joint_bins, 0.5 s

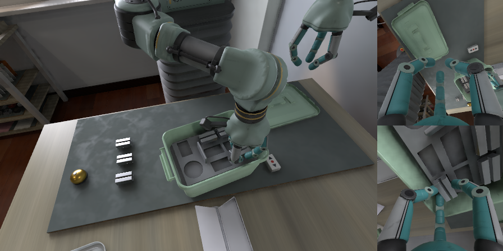R joints 86 -1 -96 43 -118 95 66, 640 -5 123, 4 4 -100, -62 78 0, 24, tips 0 -13 145, 29 15 148, -12 6 147. L joints 88 42 -72 103 -139 135 17, 495 222 261, 0 0 -100, 99 12 0, 23, tips 0 20 146, 17 -10 146, -17 -10 146. Torso joints 349. Base. Camera 863 -173 554, -64 10 -76, 24 97 -7

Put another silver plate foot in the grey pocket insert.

127 126 128 125 128 128 131 16 128 128 128 128 128 128 128 128 128 128 128 128 128 128 128 128 42 128 128 128 128 128 128 128 128 128 128 128 128 128
